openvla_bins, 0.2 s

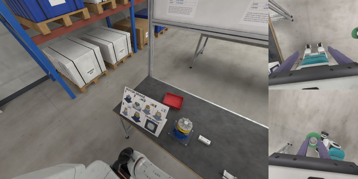R -130 828 181, 10 67 74, -88 -29 38, 36. L 10 570 261, 9 66 74, -62 62 -48, 128. Base. Camera 989, -9 -66 -74

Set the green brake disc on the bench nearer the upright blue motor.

128 128 128 128 128 128 1 128 128 128 128 128 128 255 138 128 137
